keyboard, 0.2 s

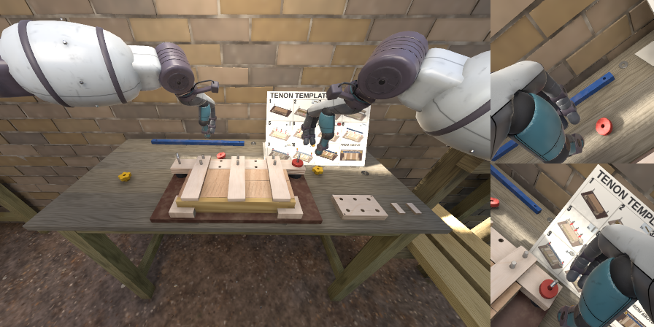R 215 259 445, 0 100 0, -19 0 98, 40, tips 21 28 153, 30 88 154, 6 88 155. L -139 277 570, 0 100 1, -11 1 -99, 16, tips 22 -41 152, 30 -76 154, 6 -79 154. Camera 430, 0 60 80, 100 0 0

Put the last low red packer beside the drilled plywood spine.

R> d1 s1 L> d16 f3 w12 z10
